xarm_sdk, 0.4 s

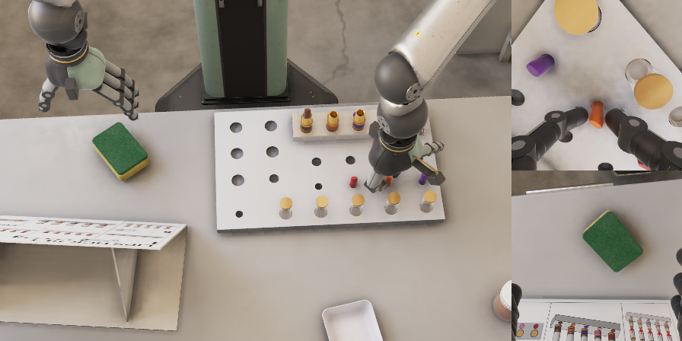R 451 -250 1076, 0 0 -100, 0 100 0, 126, tips 0 -75 145, 23 74 147, 0 74 147, -23 74 147. L 539 260 940, -4 4 -100, 66 -75 -5, 14, tips 0 17 145, 23 -102 129, 0 -15 147, -23 -102 130. Base. Camera 1197 31 2255, -46 0 -89, 3 100 -2
right.set_servo_cartesian([450.5, -250.4, 1076.2, -180.0, -0.1, -180.0])
right.set_gripper_position(850)
right.move_thumb(0.0, -75.3, 145.1)
right.move_index(23.0, 73.6, 146.7)
right.move_middle(0.0, 73.6, 146.7)
right.move_ring(-23.0, 73.6, 146.7)
left.set_servo_cartesian([539.5, 259.9, 940.4, -176.8, 0.1, 41.1])
left.set_gripper_position(93)
left.move_thumb(0.0, 16.6, 144.7)
left.move_index(23.0, -102.5, 129.3)
left.move_middle(0.0, -14.9, 146.6)
left.move_ring(-23.0, -102.0, 129.6)
base.move(0.0, 0.0, 0.0)

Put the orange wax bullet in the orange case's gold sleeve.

right.set_servo_cartesian([450.2, -250.6, 1076.4, -180.0, 0.0, -179.9])
left.set_servo_cartesian([539.4, 259.9, 945.6, -176.9, 0.1, 41.0])
left.set_gripper_position(0)
left.move_thumb(0.0, 10.4, 142.8)
left.move_index(23.0, -96.2, 134.5)
left.move_middle(0.0, -6.5, 143.6)
left.move_ring(-23.0, -96.0, 134.6)
